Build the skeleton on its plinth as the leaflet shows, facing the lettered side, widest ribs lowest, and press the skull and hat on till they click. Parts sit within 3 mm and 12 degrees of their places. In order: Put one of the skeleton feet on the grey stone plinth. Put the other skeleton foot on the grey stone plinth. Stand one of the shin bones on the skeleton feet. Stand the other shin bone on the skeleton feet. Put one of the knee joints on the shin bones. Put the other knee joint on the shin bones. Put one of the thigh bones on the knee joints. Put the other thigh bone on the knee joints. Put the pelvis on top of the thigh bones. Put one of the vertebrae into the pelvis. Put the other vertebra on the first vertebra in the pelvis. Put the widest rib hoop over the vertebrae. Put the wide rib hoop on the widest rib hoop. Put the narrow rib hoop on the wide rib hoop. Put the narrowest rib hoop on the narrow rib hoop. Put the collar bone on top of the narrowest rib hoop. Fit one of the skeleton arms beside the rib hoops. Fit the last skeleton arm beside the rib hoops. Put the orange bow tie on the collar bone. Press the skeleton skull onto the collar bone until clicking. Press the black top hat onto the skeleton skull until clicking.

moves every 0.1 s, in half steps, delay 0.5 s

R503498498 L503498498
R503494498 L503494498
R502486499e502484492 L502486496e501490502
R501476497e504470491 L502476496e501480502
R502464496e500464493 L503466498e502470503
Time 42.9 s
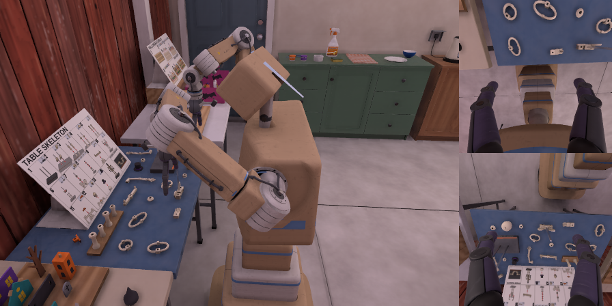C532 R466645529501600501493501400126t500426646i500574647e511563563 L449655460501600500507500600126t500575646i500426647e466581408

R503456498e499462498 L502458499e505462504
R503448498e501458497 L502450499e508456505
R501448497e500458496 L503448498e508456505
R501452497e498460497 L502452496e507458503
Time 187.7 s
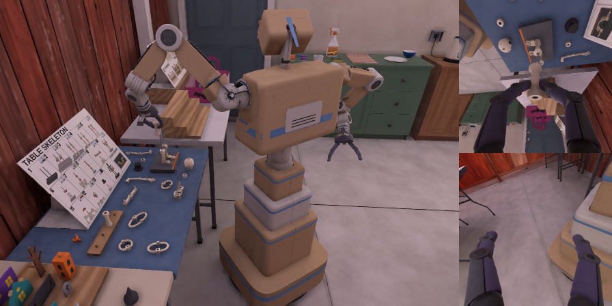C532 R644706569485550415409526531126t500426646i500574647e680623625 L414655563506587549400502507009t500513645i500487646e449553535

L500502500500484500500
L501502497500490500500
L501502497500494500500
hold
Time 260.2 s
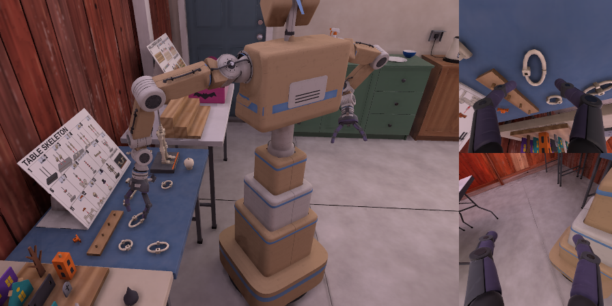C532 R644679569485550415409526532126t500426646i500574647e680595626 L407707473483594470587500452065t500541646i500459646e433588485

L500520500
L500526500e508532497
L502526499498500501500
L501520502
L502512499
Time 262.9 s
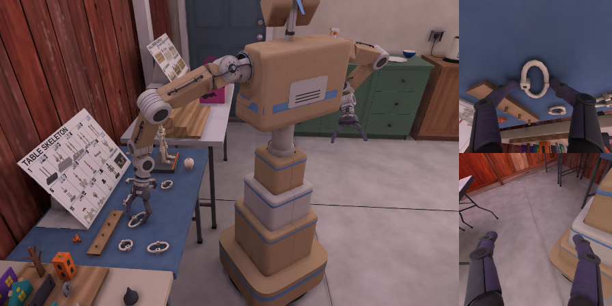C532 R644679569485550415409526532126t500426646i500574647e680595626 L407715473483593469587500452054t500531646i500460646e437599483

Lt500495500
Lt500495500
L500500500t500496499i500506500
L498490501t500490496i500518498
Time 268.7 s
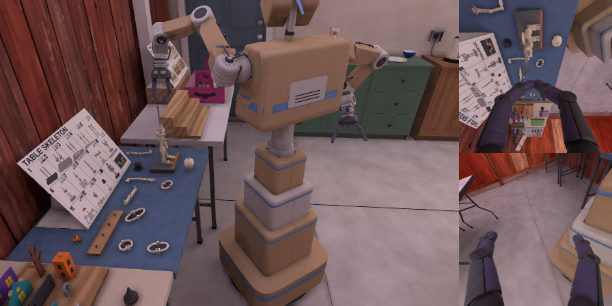C532 R644679569485550415409526532126t500426646i500574647e680595626 L422630578498594465600501496000t500503645i500493646e474547582

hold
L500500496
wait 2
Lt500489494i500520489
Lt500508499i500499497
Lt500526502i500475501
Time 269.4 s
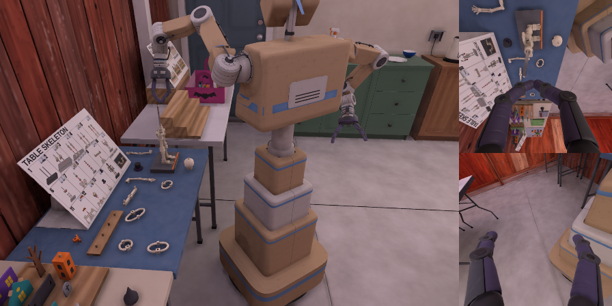C532 R644679569485550415409526532126t500426646i500574647e680595626 L421630578498594466600501497000t500503645i500493646e474547582

Lt500531501i500466501
Lt500529501
hold
hold
hold
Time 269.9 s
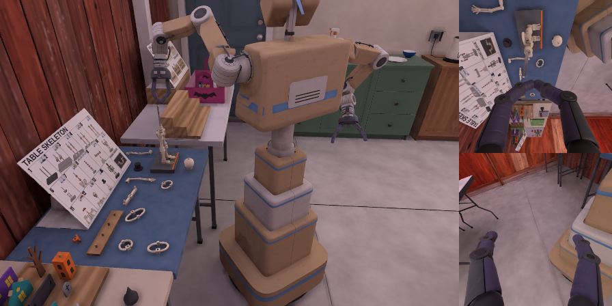C532 R644679569485550415409526532126t500426646i500574647e680595626 L421630578498594466600501497000t500505645i500493646e474547582

hold
hold
L497492492
L493482485
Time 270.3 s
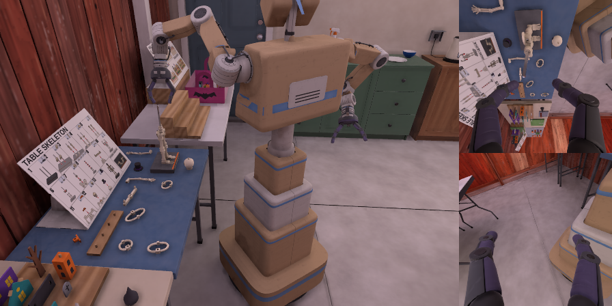C532 R644679569485550415409526532126t500426646i500574647e680595626 L421630578498594466600501497061t500539646i500462647e474547582

L482484471
L468502449499502498500e479500492
L457522430499506498500
L452534419498510501500
L454540415498512501500
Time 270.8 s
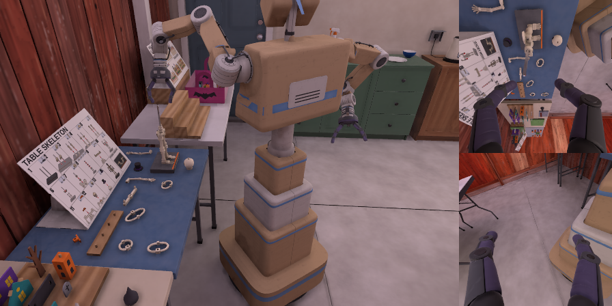C532 R644679569485550415409526532126t500426646i500574647e680595626 L421629576498594466600501497065t500541646i500460647e474546582

L458546413498512501500
L462550413498514501500
L469550416498516501500
L473554415497516502500e461548491
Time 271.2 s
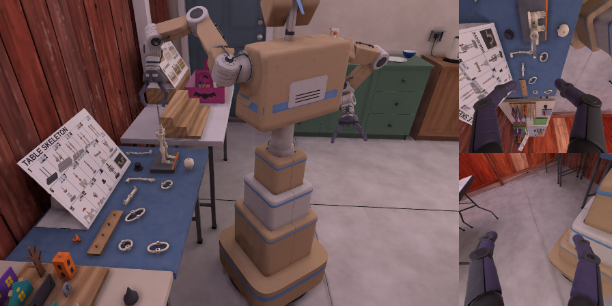C532 R644679569485550415409526532126t500426646i500574647e680595626 L412633563497594465600500492065t500541646i500460647e468549581

L480560416497516502500e462550488
L488562416498516501500e465554489
L494564414497516502500e466560483
L499562418498516504500e472560485
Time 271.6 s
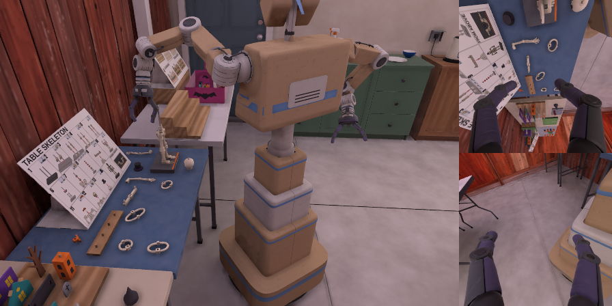C532 R644679569485550415409526532126t500426646i500574647e680595626 L405642547494593465599500484065t500541646i500460647e461556581

L503564418498518504500e469560481
L506566419497518502500
L507570420497518502500
L505568421497516502500e480586468
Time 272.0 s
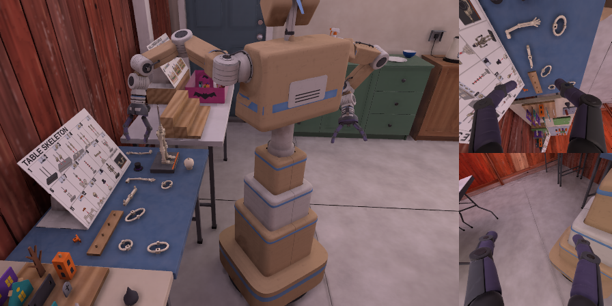C532 R644679569485550415409526532126t500426646i500574647e680595626 L401656528490593464596500472065t500541646i500459647e452568578

L504568420495516503500e492608465
L505570421495518503500e507622458
L505572421498518504500e518626449
L504572427498516504500e528620443
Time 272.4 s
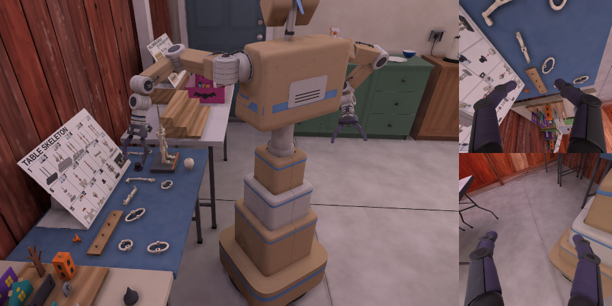C532 R644679569485550415409526532126t500426646i500574647e680595626 L401671510483591463591500459065t500541646i500459647e445581573

L503568437498516504500e538610443
L505558455498514504500e538582455
L504548472499510503500e529550470
L502538485499508503500e519528481
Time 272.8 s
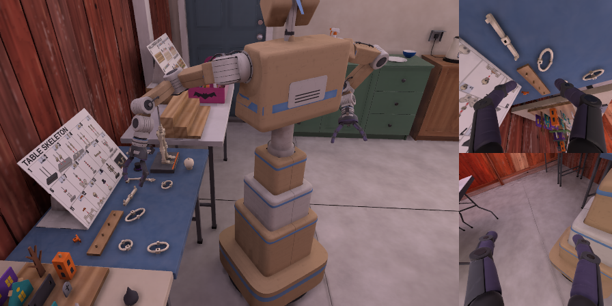C532 R644679569485550415409526532126t500426646i500574647e680595626 L402689491476590462585500447065t500541646i500459647e444610562

L503526493499506503500
L503516498498504501500
L500510500
L500506500
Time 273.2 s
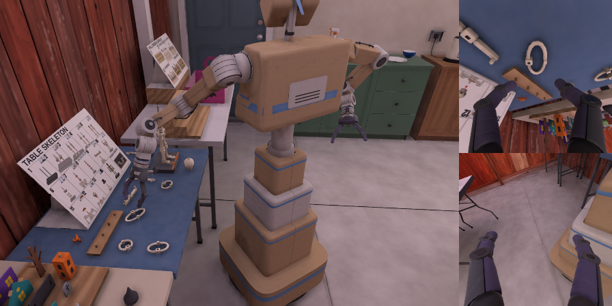C532 R644679569485550415409526532126t500426646i500574647e680595626 L402701481472589463579500439065t500541646i500459647e450626553

L502502499
L502500499
hold
hold
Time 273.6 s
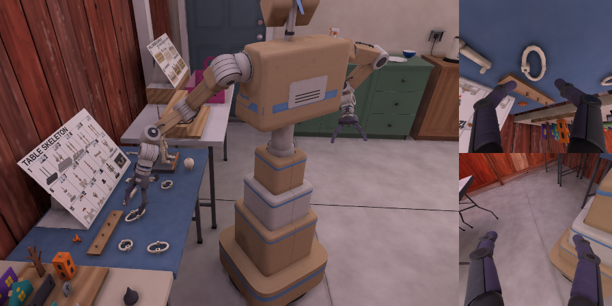C532 R644679569485550415409526532126t500426646i500574647e680595626 L402706479470588463577500436065t500541646i500459647e453631550

hold
hold
L500498500
L501498502
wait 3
L500510500
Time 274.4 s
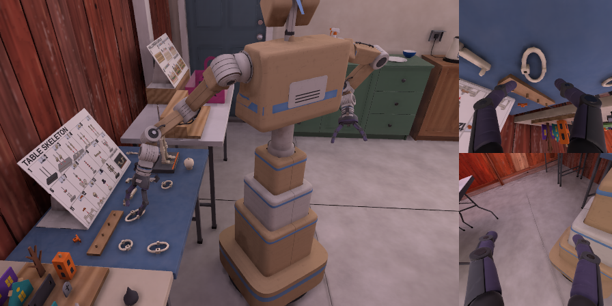C532 R644679569485550415409526532126t500426646i500574647e680595626 L402707480469588463577500436065t500541646i500459647e453631550

L500522500503500501500
L500528500
L500528500
L502522499
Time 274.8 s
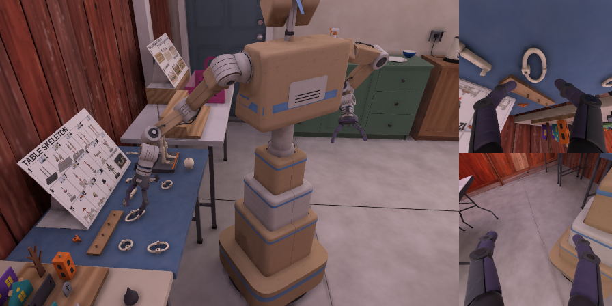C532 R644679569485550415409526532126t500426646i500574647e680595626 L402707480469588463577500436065t500541646i500459647e453631550

L502514499
L500508500
L502506499
L502504499
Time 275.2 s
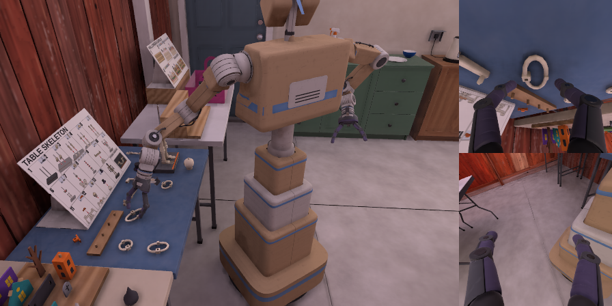C532 R644679569485550415409526532126t500426646i500574647e680595626 L402712480469588464577501436065t500541646i500459647e454632549

hold
hold
L501504497t500495500i500505500
L501506497
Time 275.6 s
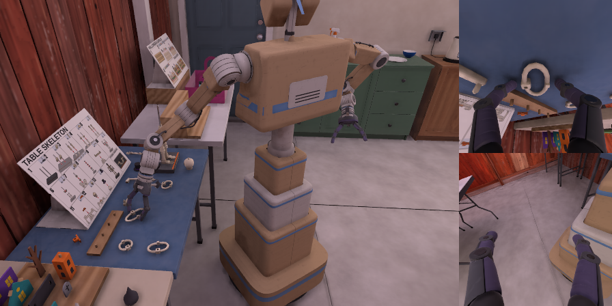C532 R644679569485550415409526532126t500426646i500574647e680595626 L402715480469588464577501436065t500541646i500460646e455634547

hold
L501506497t500495500i500505500
Lt500495500i500505500
Lt500495500
Lt500495500i500505501
Lt500495500
Lt500495500i500505500
Lt500495500i500499500
Lt500495500i500499500
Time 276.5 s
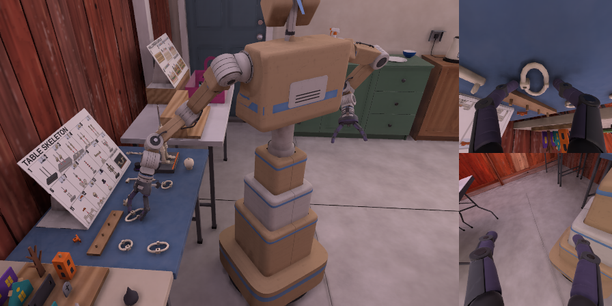C532 R644679569485550415409526532126t500426646i500574647e680595626 L403715480469588464577501436058t500538646i500463646e455634547

Lt500494500i500499500
L498504501
Lt500494499
Lt500494499
Lt500494500
Lt500495500
Lt500497499i500506499
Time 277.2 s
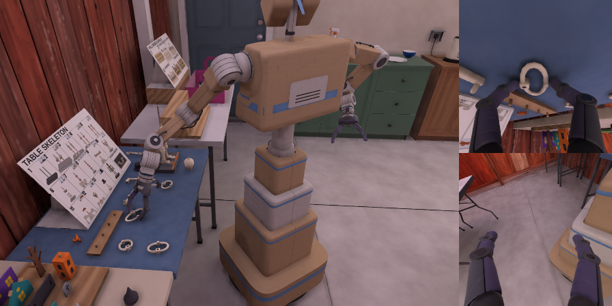C532 R644679569485550415409526532126t500426646i500574647e680595626 L403715480469588464577500436052t500533647i500464646e455634547

Lt500491497i500518497
L499502498t500484495i500527493
L500490500t500483494i500526493
L500472504t500481494i500526493e494486518
L503446520500496500500e492472536
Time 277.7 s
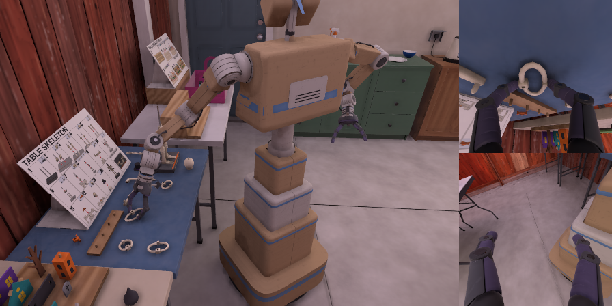C532 R644679569485550415409526532126t500426646i500574647e680595626 L403715480469588464577500436047t500527646i500464646e455634547

L504426537500492500500e491462550
L503416550503488498500e490452556
L503410562505484497500e484438557
L503410564506482494500
L501412566509482492500
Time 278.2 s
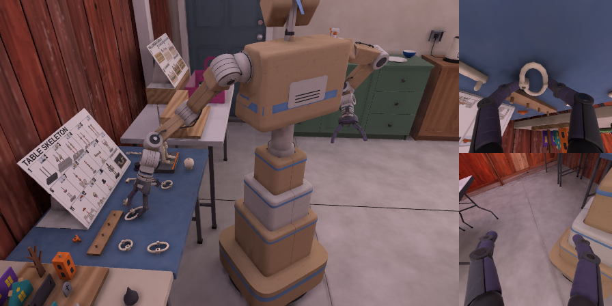C532 R644679569485550415409526532126t500426646i500574647e680595626 L402713481469588464577501436043t500527645i500467646e454633549

L500414564509480492500
L499410567510478494500
L498410565508478495500
L499408567507478496500e496402535
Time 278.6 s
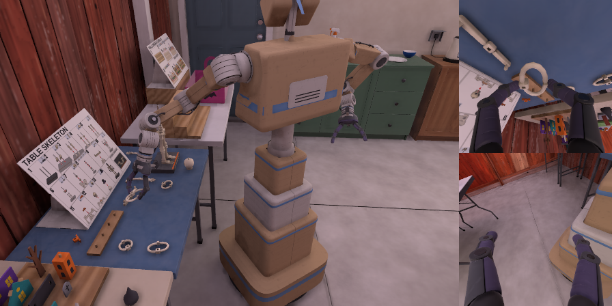C532 R644679569485550415409526532126t500426646i500574647e680595626 L403695492473589463582502443043t500526645i500467646e452622561

L502408567502478496500e511392540
L505412568497478499500e524398539
L507414571494478501500e540414538
L511420574489478502500e547434537
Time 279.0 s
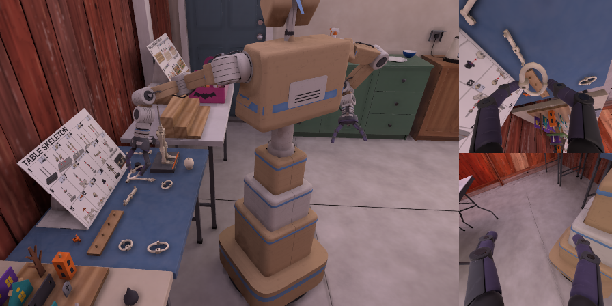C532 R644679569485550415409526532126t500426646i500574647e680595626 L403677507481592466589502455043t500526645i500467646e449606570

L517426579488478500500e547446527
L521432583488480500500e549434521
L527444585491482501500e545440515
L533448588494484501500e543440508
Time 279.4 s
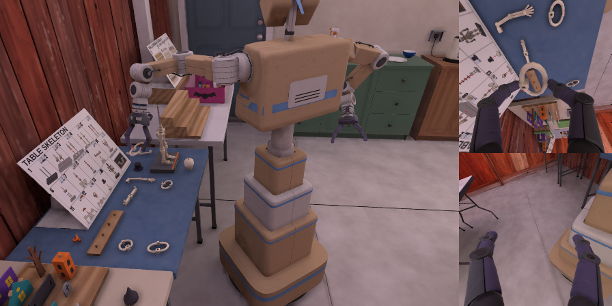C532 R644679569485550415409526532126t500426646i500574647e680595626 L404657522488593465595501470043t500526645i500467646e452585579

L540456591497486499500e536440501
L540462591499488498500e526448496
L539470584e521450492
L538478575e515458490
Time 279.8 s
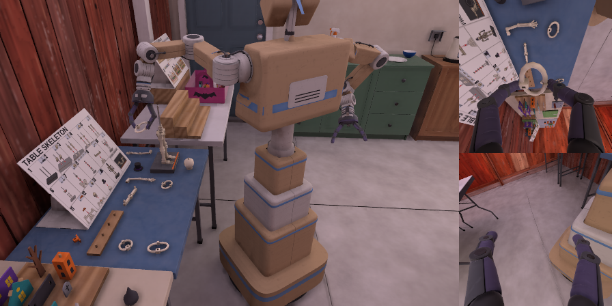C532 R644679569485550415409526532126t500426646i500574647e680595626 L407641540493590457599501485043t500526645i500467646e463570585

L532484563
L523494545
L514502529
L508510516
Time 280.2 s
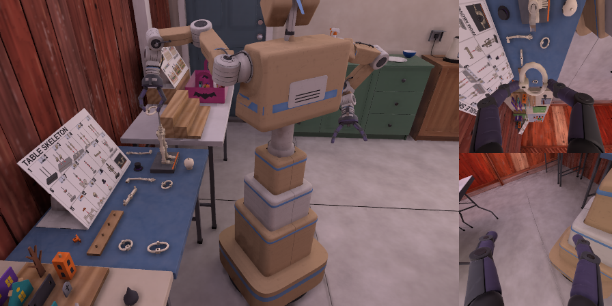C532 R644679569485550415409526532126t500426646i500574647e680595626 L416631560497588453600502496043t500526645i500467646e471558586

L503512505
L502510499
hold
L500500496
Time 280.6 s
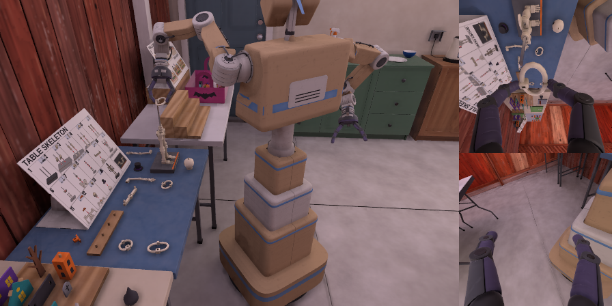C532 R644679569485550415409526532126t500426646i500574647e680595626 L423628575497588453600501497043t500526645i500467646e474552585

hold
hold
hold
hold
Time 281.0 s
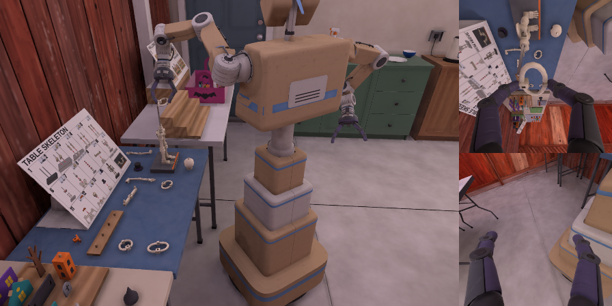C532 R644679569485550415409526532126t500426646i500574647e680595626 L424631578498588453600501497043t500526645i500467646e474553585

L498498497
L497498495
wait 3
L491500496498500501500
L482502497497500499500
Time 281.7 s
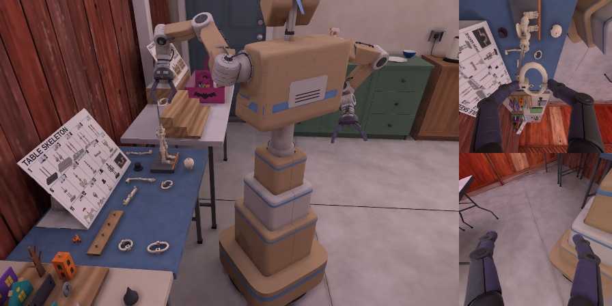C532 R644679569485550415409526532126t500426646i500574647e680595626 L424631577498588453600501497043t500526645i500467646e474553585

L485504498
L491506496
L498506497
L501504497
L501502497
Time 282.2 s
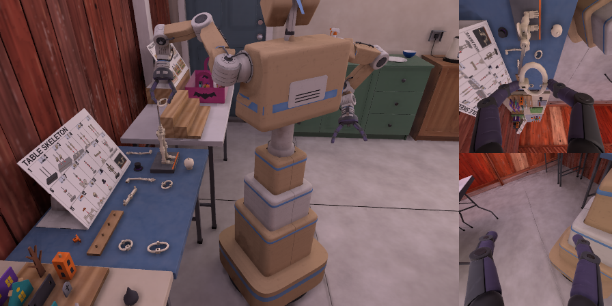C532 R644679569485550415409526532126t500426646i500574647e680595626 L423631577497588453600501497043t500526645i500467646e473554585

L500504496
L500506496
L500506496
L501506497
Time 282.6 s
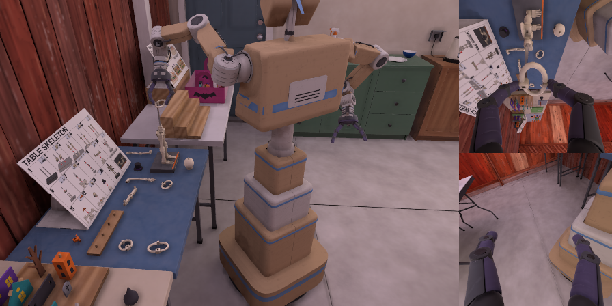C532 R644679569485550415409526532126t500426646i500574647e680595626 L421632577498588452600501497043t500526645i500467646e470555584

L501504497
L498502497
hold
hold
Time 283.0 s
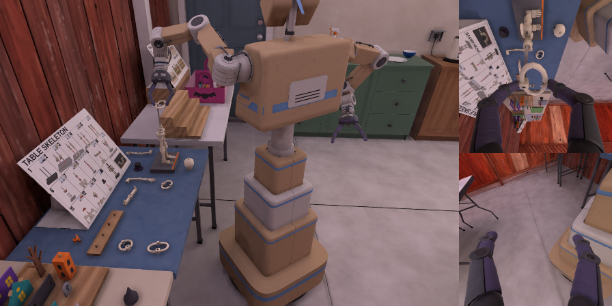C532 R644679569485550415409526532126t500426646i500574647e680595626 L421634577498588452600501497043t500526645i500467646e470556585

hold
L501514497
L501530497
L499544498
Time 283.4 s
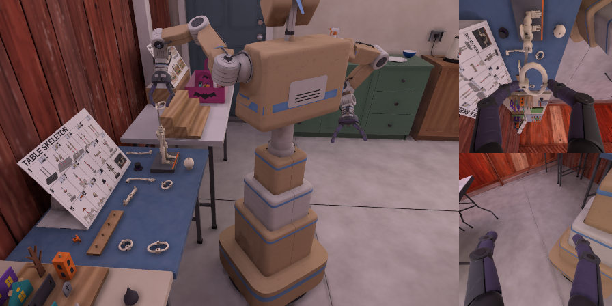C532 R644679569485550415409526532126t500426646i500574647e680595626 L421635577498588452600501497043t500526645i500467646e470556585

L499554498
L501556497
L501554497
L500550496
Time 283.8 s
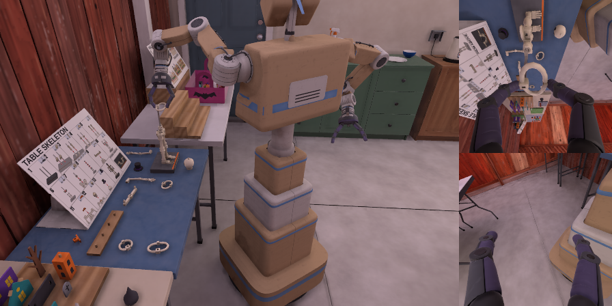C532 R644679569485550415409526532126t500426646i500574647e680595626 L421637577498588452600500497043t500526645i500467646e470557585

L500542496
L500532496
L500522496
L501514497
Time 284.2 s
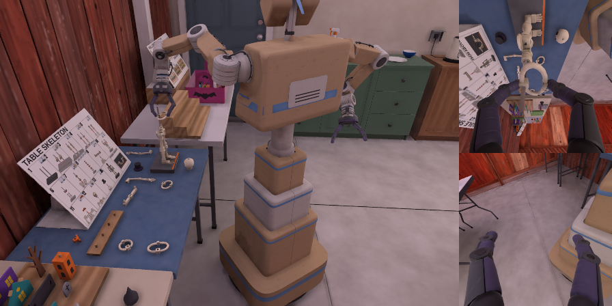C532 R644679569485550415409526532126t500426646i500574647e680595626 L421649577498588452600500497043t500526645i500467646e469565587

L501508497
hold
L500500496
hold
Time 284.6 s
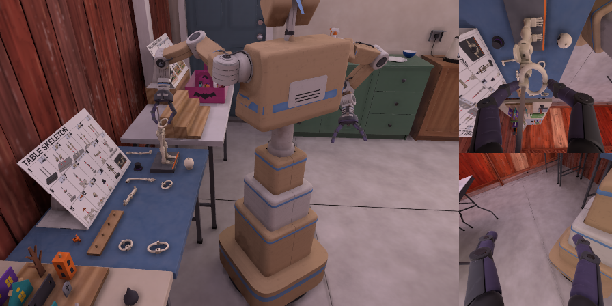C532 R644679569485550415409526532126t500426646i500574647e680595626 L421658577498588452600500497043t500526645i500467646e467571588

hold
Lt500491498i500514497
Lt500499500i500501500
Lt500502500i500498500
Lt500504500i500496500
